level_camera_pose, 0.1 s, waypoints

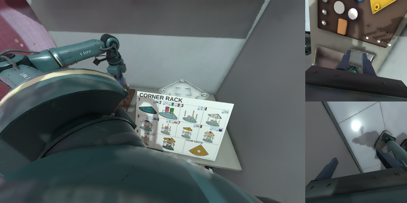R 236 938 -374, 3 100 -1, -94 3 34, 110. L -183 352 487, 0 100 0, 9 0 100, 32. Base. Head 52 46. Camera 1381, 0 72 70, 100 0 0
R559734156503600499406503534110 L454588372500600500509500600032 B500500500 E500500

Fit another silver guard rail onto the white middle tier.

R559734157503600498406503533110 L442590372500600500508500600032 B499500500 E498500
